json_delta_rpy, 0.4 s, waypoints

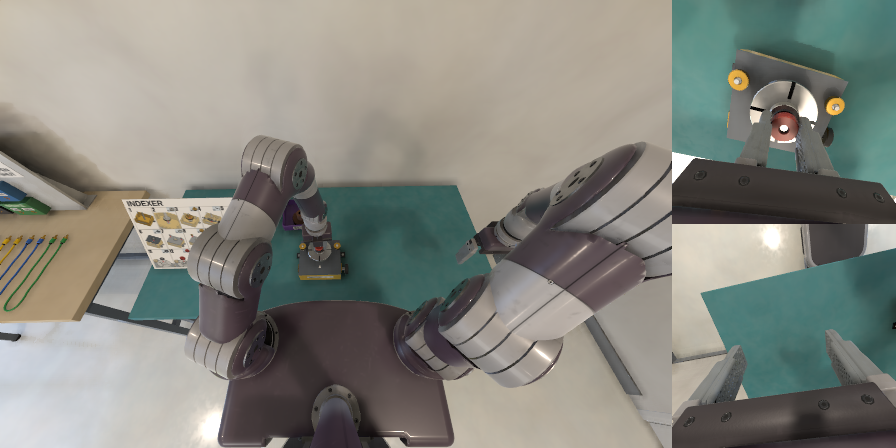R 267 -392 305, 0 0 -100, 0 100 0, 94. L 396 62 129, 1 0 -100, 11 -99 0, 30. Base. Head 0 57. Camera 13 -1 869, 54 0 -84, 0 -100 0

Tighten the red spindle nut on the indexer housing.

{"right": {"position": {"x": -0.2, "y": -0.3, "z": -0.1}, "rotation": {"roll": -0.1, "pitch": 0.3, "yaw": 0.0}}, "left": {"position": {"x": -1.0, "y": -0.7, "z": -0.1}, "rotation": {"roll": 0.1, "pitch": 0.1, "yaw": 2.3}, "grip": 0.48}, "base": {"forward": 0.3, "left": -0.6, "turn_left": 0.0}, "head": {"pan": 0.0, "tilt": -0.2}}
